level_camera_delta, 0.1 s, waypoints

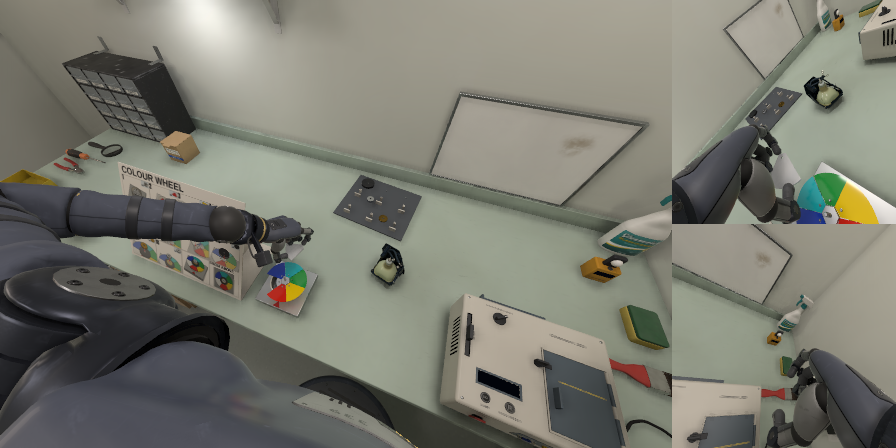R 523 398 99, 0 100 0, 75 0 66, 31, tips 16 15 107, 16 79 108, 7 44 74, -10 40 66, -21 39 59. L -108 569 351, 8 100 0, -76 6 -64, 28, tips 16 -18 107, 16 -76 108, 6 -45 64, -10 -43 57, -22 -42 52. Head 26 52. Camera 704, 0 79 62, 100 0 0

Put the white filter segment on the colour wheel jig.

R500500500500501500499t500501501i500500500m500500500r500500500l501500499 L443532451500512499485t500496499i501505498m500500501r500500500l500500500 E498500
